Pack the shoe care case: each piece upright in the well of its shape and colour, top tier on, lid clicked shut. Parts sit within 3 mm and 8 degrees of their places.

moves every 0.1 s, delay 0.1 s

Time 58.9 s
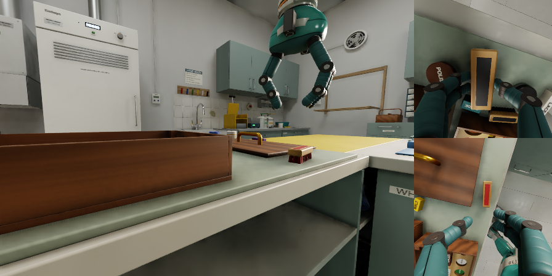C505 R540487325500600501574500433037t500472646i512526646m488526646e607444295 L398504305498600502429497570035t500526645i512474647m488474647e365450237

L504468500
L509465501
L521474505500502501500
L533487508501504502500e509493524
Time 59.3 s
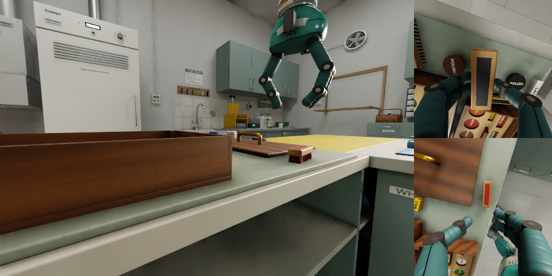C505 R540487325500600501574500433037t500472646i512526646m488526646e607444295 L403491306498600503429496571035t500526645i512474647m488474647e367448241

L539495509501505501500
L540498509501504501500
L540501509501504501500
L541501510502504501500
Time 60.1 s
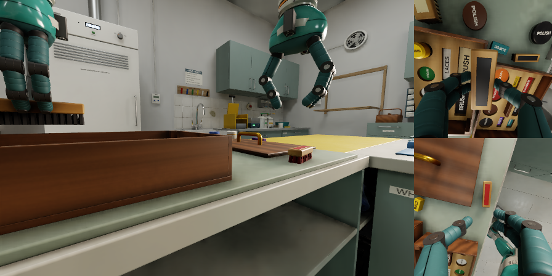C505 R540488325500600501574500433037t500472646i512526646m488526646e607444295 L439490315494600508439490579035t500526645i512474647m488474647e381444268

L541500510501505501500e527497529
L542500509502505501500e529496527
L542500509502504501500
L540501510502504501500
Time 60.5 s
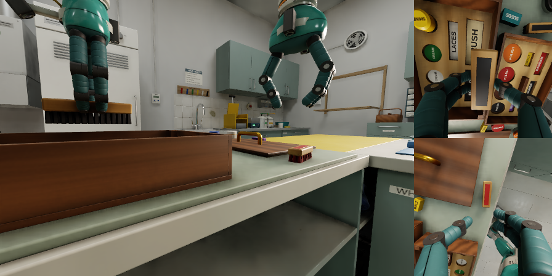C505 R540487325500600500574500433037t500472646i512526646m488526646e607444295 L457490319493599510445488583035t500526645i512474647m488474647e395442280

L535509509502504501500
L528519507501503500500
L516525504
L505525501
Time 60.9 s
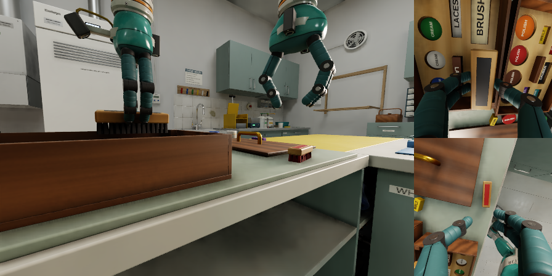C505 R540487325500600501574500433037t500472646i512526646m488526646e606444295 L469497322493599512449486585035t500525645i512474647m488474647e404445288

L500519499
L499511500
L500505500
hold
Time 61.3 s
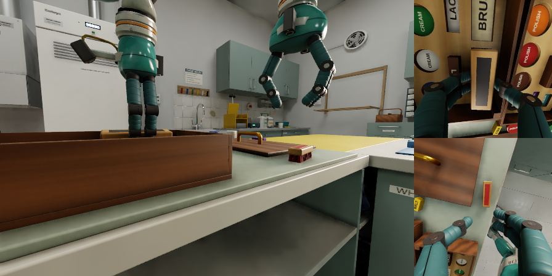C505 R540487325500600501574500433037t500472646i512526646m488526646e607444295 L469502322493599512449486585035t500525645i512474647m488474647e404448288

hold
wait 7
L501501499
L501503498501500500500
L501504499
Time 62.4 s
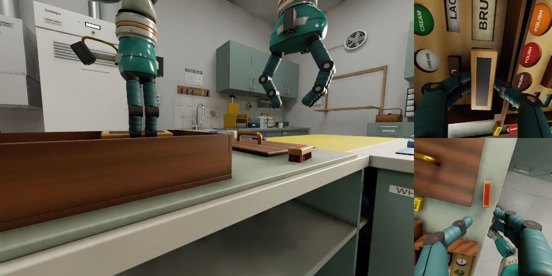C505 R540487325500600501574500433037t500472646i512526646m488526646e607444295 L470503322493599513449486585035t500525645i512474647m488474647e404448288

L500503500
L500503500
L501503500
L501503500
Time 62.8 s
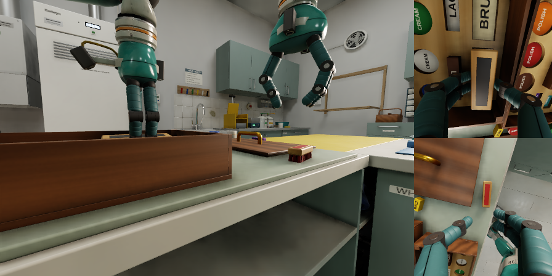C505 R540487325500600501574500433037t500472646i512526646m488526646e607444295 L470505322493599513449485585035t500525645i512474647m488474647e404449289

L500503500
L500503499
L500502499
L500501500
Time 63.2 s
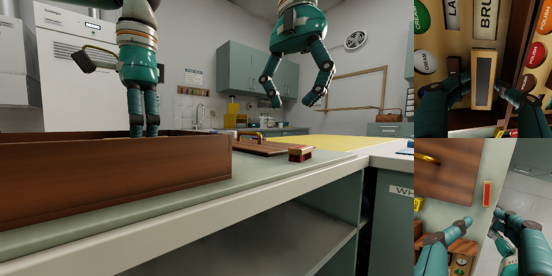C505 R540487325500600501574500433037t500472646i512526646m488526646e607444295 L470506321493599513449485585035t500525645i512474646m488474647e404449289

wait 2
Lt500490497i500509498m500509498
L500501499t500496499i500504499m500504499
Lt500501500i500499500m500499500
Lt500502500i500498500m500498500
Lt500502500i500496500m500496500
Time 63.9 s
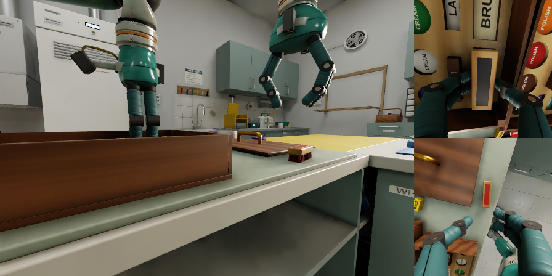C505 R540487325500600501574500433037t500472646i512526646m488526646e607444295 L470506321493599513449485585039t500528646i512473646m488473647e403449289

Lt500502500i500496500m500496500
Lt500502500i500498500m500498500
L500499500m500499500
L500496500
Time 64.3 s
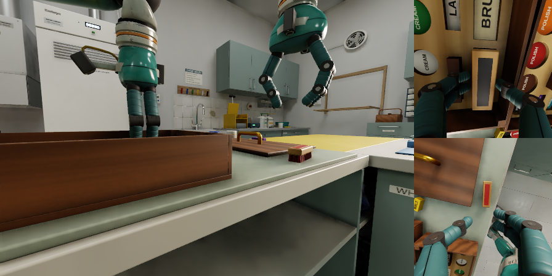C505 R540487325500600501574500433037t500472646i512526646m488526646e607444295 L470506321493599513449485585043t500530646i512470646m488470647e403449289

L500491500
L501484500
L500477500t500504500i500497500m500496500e503486497
L495474501500502501500t500511500i500489500m500489500e499485494
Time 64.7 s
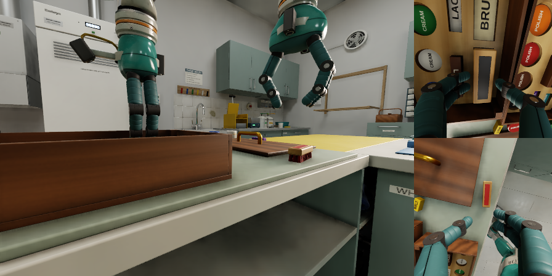C505 R540487325500600501574500433037t500472646i512526646m488526646e607444295 L470499321493599513449485585045t500531646i512469646m488469647e404446288

L490476501499505501500i500490500m500490500e495489493
L487483502499510500500
L485491502499515501500t500503500
L483497502499517501500
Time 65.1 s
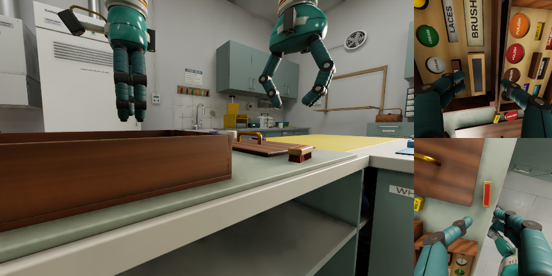C505 R539487325500600501574500433037t500472646i512526646m488526646e606444295 L465492322494599513462486591065t500541646i512460646m488459647e400443285

L483499502499517501500
L482500502499517501500
L481500502499517501500
L481500502499516501500
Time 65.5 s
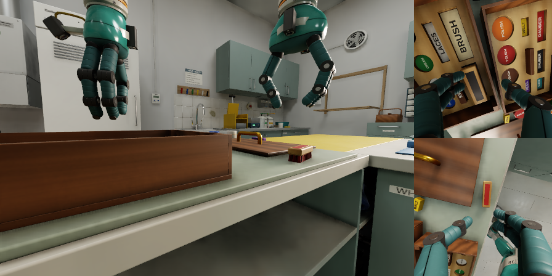C505 R540487325500600501574500433037t500472646i512526646m488526646e607444295 L457491323496599513487487598065t500542646i512460646m488459647e394445281

L481500502499517501500
L480499502499517501500
L480499501499517501500
L480500501499517501500
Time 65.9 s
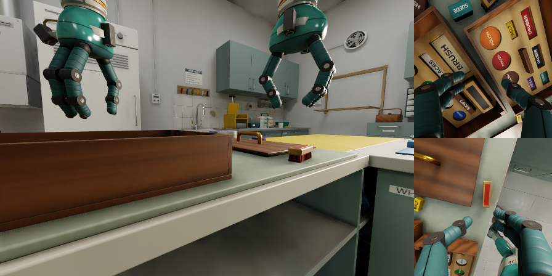C505 R540487325500600501574500433037t500472646i512526646m488526646e607444295 L448491323498599512513489598065t500542646i512460646m488459647e388447276

L480500502499517501500
L480500502499517501500
L480500502499517501500e490500489
L480500502499517501500
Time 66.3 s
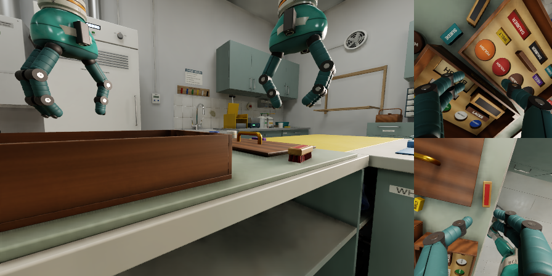C505 R540487325500600501574500433037t500472646i512526646m488526646e607444295 L439491324500599511539490592065t500542646i512460646m488459647e383448272

L481500501499517501500
L481500501499517501500
L481500502499516501500
L482500502499517501500
